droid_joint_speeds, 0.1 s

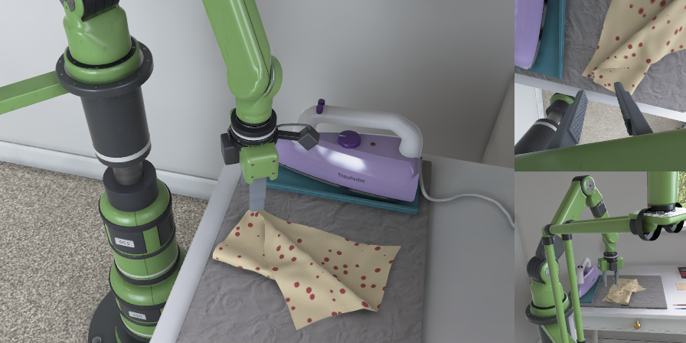R joints -16 39 116 -5 33 -69, 342 103 94, -6 1 -100, 96 -29 -6, 46. Camera 890 -212 769, -61 36 -70, 51 86 0

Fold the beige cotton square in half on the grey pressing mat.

[0.09, 0.10, -0.43, -0.14, 0.31, 0.59, 0.56]
